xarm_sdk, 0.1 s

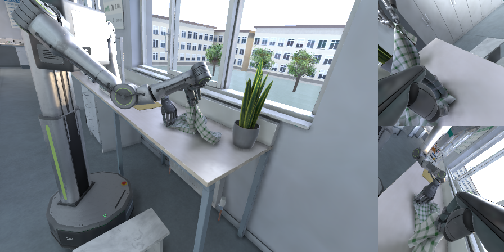R 699 -51 1089, 17 32 -93, -49 85 21, 0, tips 16 52 145, 26 57 149, 2 59 150, -15 58 145, -33 59 130. L 527 149 868, 1 -1 -100, -64 77 -1, 25, tips 18 -34 148, 25 -77 149, 4 -76 149, -15 -77 145, -33 -79 130. Camera 738 -1000 1380, -4 91 -41, 99 8 9
right.set_servo_cartesian([699.1, -50.8, 1089.0, 167.6, 17.6, -154.0])
right.set_gripper_position(0)
right.move_thumb(15.6, 52.1, 145.5)
right.move_index(25.6, 56.8, 148.5)
right.move_middle(1.7, 59.0, 150.5)
right.move_ring(-14.7, 57.5, 145.0)
right.move_little(-32.8, 59.5, 130.3)
left.set_servo_cartesian([527.4, 149.2, 868.3, -179.4, -0.2, -140.2])
left.set_gripper_position(186)
left.move_thumb(18.4, -33.6, 148.0)
left.move_index(25.2, -76.8, 149.4)
left.move_middle(4.4, -76.0, 149.1)
left.move_ring(-14.8, -76.6, 144.6)
left.move_little(-32.7, -78.7, 129.8)

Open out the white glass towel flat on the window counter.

right.set_servo_cartesian([699.1, -50.6, 1089.0, 167.6, 17.6, -153.9])
right.move_thumb(23.0, 83.4, 128.0)
right.move_index(22.2, 35.8, 138.0)
right.move_middle(5.6, 45.5, 142.8)
right.move_ring(-14.7, 57.8, 145.0)
right.move_little(-32.5, 59.9, 129.9)
left.set_servo_cartesian([527.3, 149.6, 867.4, -179.5, -0.1, -140.2])
left.set_gripper_position(125)
left.move_thumb(17.4, -37.6, 148.0)
left.move_index(25.2, -70.8, 149.4)
left.move_middle(4.4, -71.0, 149.1)
left.move_ring(-14.8, -71.6, 144.6)
left.move_little(-32.7, -73.7, 129.8)
